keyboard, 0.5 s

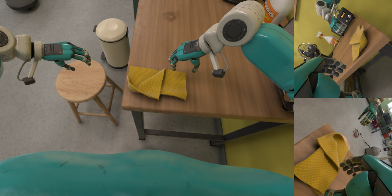R 100 324 235, 13 99 4, -96 12 27, 42, tips 10 5 82, 14 57 83, 3 57 82, -8 57 80, -18 57 73. L -189 335 254, 28 95 17, -93 31 -21, 42, tips 10 -5 82, 14 -57 83, 3 -57 83, -8 -57 80, -18 -58 72. Camera 414, 0 91 41, 100 0 0

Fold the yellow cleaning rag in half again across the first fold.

R> d33 f18 e1 j3
